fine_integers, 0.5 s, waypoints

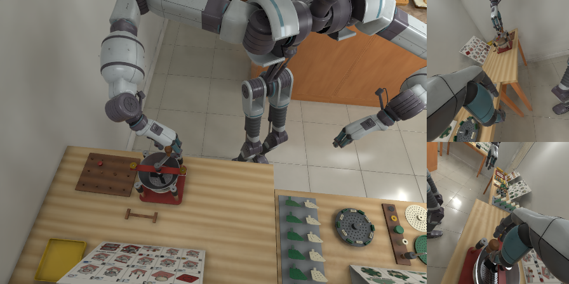R 158 -650 238, 4 0 -100, 72 69 2, 37, tips 22 29 153, 34 86 155, 9 87 155. L 414 23 225, -2 -2 -100, 2 100 -2, 23, tips 21 -28 153, 22 -88 154, 9 -54 93. Base. Camera 646 -708 1113, -44 23 -87, 42 91 3
15838,-64954,23760,12219,28551,160,3658,2166,2942,15343,3417,8620,15495,909,8659,15515,41410,2333,22543,-319,-31174,280,2311,2146,-2786,15302,2215,-8846,15424,860,-5427,9292,0,0,0

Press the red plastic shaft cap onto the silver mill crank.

19429,-66780,31509,14565,27398,95,2543,2180,3354,15328,3344,8201,15475,907,8247,15495,41410,2339,22548,-319,-31176,280,2325,2126,-2759,15305,2182,-8853,15418,853,-5422,9262,-4,5,0
